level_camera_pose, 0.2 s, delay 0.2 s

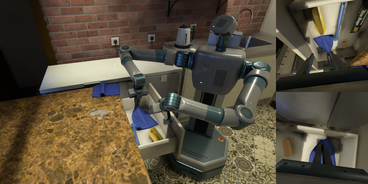R -18 771 1001, -7 97 24, 96 0 29, 7. L 101 651 779, -19 74 64, -96 0 -29, 70. Camera 859, -1 55 84, 100 1 0
R496693500493597524596500529007 L525663445481574564404500471070

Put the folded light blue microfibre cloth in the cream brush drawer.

R496687496497600507596500529004
